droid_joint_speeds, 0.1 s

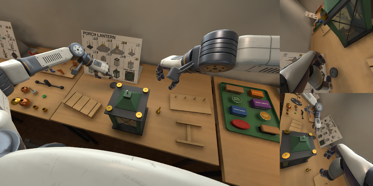R joints 105 36 -100 126 70 -56 52, 442 -8 1088, 1 0 -100, 69 72 1, 42, tips 15 18 124, 23 75 126, 6 75 125, -10 40 66, -21 39 60. L joints 64 61 -81 77 117 -55 -82, 561 346 883, 12 3 -99, -18 98 1, 29, tips 15 -17 111, 15 -78 113, 6 -44 73, -10 -40 65, -21 -39 58. Torso joints 751. Base. Head 14 55. Camera 120 17 1451, 56 14 -82, 24 -97 0

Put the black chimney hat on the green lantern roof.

[-0.13, 0.45, -0.06, -0.17, 0.67, 0.40, -1.61, 0.57, 0.000, 0.000, 0.000, 0.000, 0.000, 0.000, 0.000, 0.000, 0.000, 0.000, 0.000, 0.000, 0.000, 0.000, 0.000, -0.21, -0.57, 0.01, -0.79, 0.06, 0.13, -0.52, 0.65, -0.001, 0.013, -0.010, 0.000, 0.000, 0.000, 0.000, 0.000, 0.000, 0.000, 0.000, 0.000, 0.000, 0.000, 0.000, 0.005, 0.000, 0.000, 0.00, 0.00, 0.00]
